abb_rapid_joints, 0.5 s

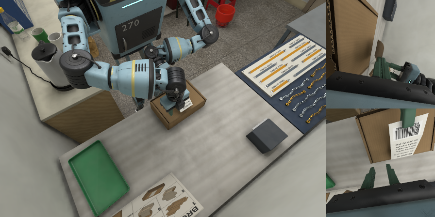R joints 112 22 -101 81 93 -80 58, 551 -105 162, 3 0 -100, -2 100 0, 32. L joints 77 7 -98 113 -15 -108 5, 453 -32 151, 95 2 -31, 31 1 95, 0. Torso joints 466. Base. Camera 810 -320 816, -40 24 -88, 56 83 -3
T_ROB_R: MoveAbsJ [111.6,22.0,-100.6,81.2,92.9,-80.0,57.6], vmax, fine, tool0;
T_ROB_R: g_MoveTo 32.0;
T_ROB_L: MoveAbsJ [76.7,7.3,-98.4,112.5,-15.4,-107.8,4.6], vmax, fine, tool0;
T_ROB_L: g_MoveTo 0.0;
Set_torso [466.5];
Set_base [0.0,0.0,0.0];

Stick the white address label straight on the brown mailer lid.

T_ROB_R: MoveAbsJ [110.2,15.6,-101.9,80.5,91.6,-78.2,63.5], vmax, fine, tool0;
T_ROB_L: MoveAbsJ [74.4,7.6,-100.7,110.5,-18.1,-106.4,6.7], vmax, fine, tool0;
Set_base [0.0,-0.1,0.0];
